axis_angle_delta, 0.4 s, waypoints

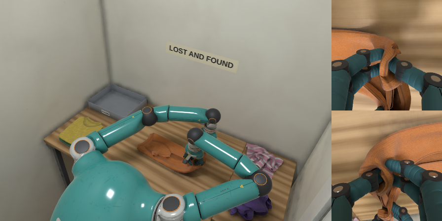R 438 -128 905, 22 6 -97, -1 100 5, 0, tips 0 -8 142, 12 6 144, -12 7 144. L 548 -127 904, 3 5 -100, 0 -100 -5, 0, tips 0 7 142, 12 -10 145, -12 -9 145. Base. Camera -328 -466 1885, 65 44 -63, 58 -81 4

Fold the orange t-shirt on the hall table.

right position: 0.0 1.0 0.8; rotation: -1.00 -0.09 0.01 0.7; thumb: 0.0 2.2 -1.3; index: 0.0 -1.6 -0.8; middle: 0.0 -1.7 -0.9
left position: -0.1 1.0 0.8; rotation: -0.86 -0.52 -0.04 0.7; thumb: 0.0 -2.1 -1.3; index: 0.0 1.8 -0.9; middle: 0.0 1.8 -0.8
